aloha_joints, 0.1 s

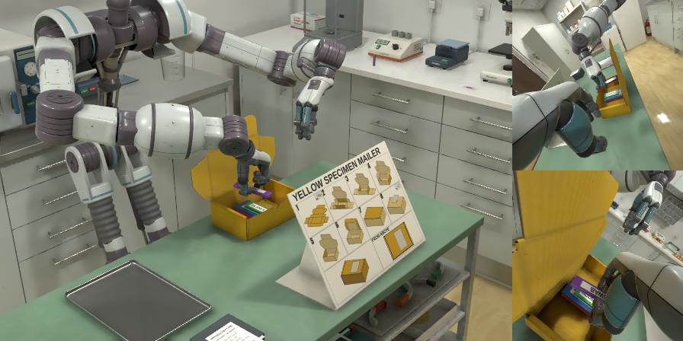R joints 98 37 -96 91 114 -55 -53, 680 -24 982, -1 0 -100, -11 99 0, 9, tips 24 37 133, 26 77 135, 9 55 81. L joints 57 52 -30 105 91 -80 -35, 652 246 1083, 2 -8 -100, -32 94 -9, 44, tips 21 -26 153, 30 -90 155, 6 -90 154. Torso joints 529. Base. Camera 1962 -1328 1905, -63 65 -42, 72 69 -2
[1.002, 0.901, -0.518, 1.830, 1.588, -1.388, -0.611, 0.37, 0.021, -0.026, 0.153, 0.030, -0.090, 0.155, 0.006, -0.090, 0.154, 1.710, 0.642, -1.669, 1.581, 1.981, -0.960, -0.926, 0.07, 0.024, 0.037, 0.133, 0.026, 0.077, 0.135, 0.009, 0.055, 0.081, 0.529, 0.000, 0.000, 0.000]

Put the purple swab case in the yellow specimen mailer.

[1.001, 0.901, -0.518, 1.830, 1.588, -1.387, -0.611, 0.37, 0.021, -0.026, 0.153, 0.030, -0.090, 0.155, 0.006, -0.090, 0.154, 1.689, 0.624, -1.678, 1.584, 1.971, -0.930, -0.938, 0.00, 0.025, 0.040, 0.132, 0.027, 0.075, 0.134, 0.009, 0.055, 0.081, 0.529, 0.000, 0.000, 0.000]
